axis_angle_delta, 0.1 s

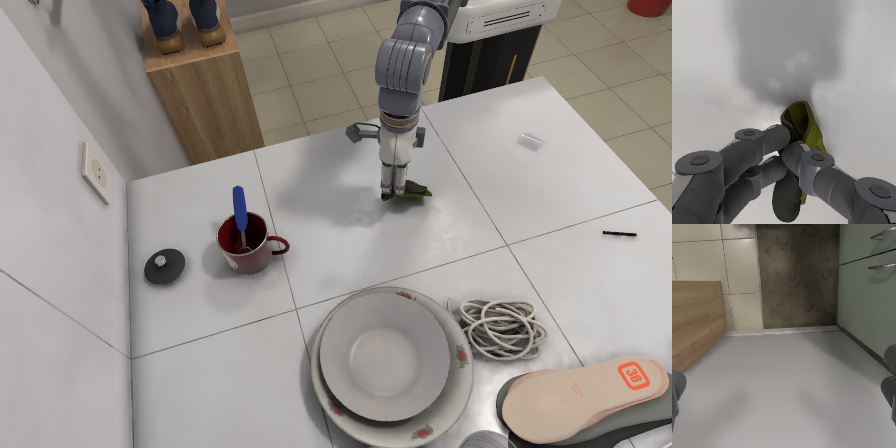R 668 46 257, 0 0 -100, 0 100 0, 126, tips 0 -75 146, 12 74 147, -12 74 147. L 386 601 80, 1 1 -100, -47 -88 -2, 0, tips 0 8 146, 12 -5 148, -12 -5 147. Camera 599 1068 696, -12 -56 -82, -96 29 -6

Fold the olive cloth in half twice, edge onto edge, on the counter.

right position: 0.0 0.0 0.0; rotation: -0.72 -0.69 0.03 0.1
left position: -1.2 -1.7 3.8; rotation: -0.78 0.62 -0.04 0.2; thumb: 0.0 -1.7 -0.8; index: 0.0 1.5 -0.7; middle: 0.0 1.4 -0.7
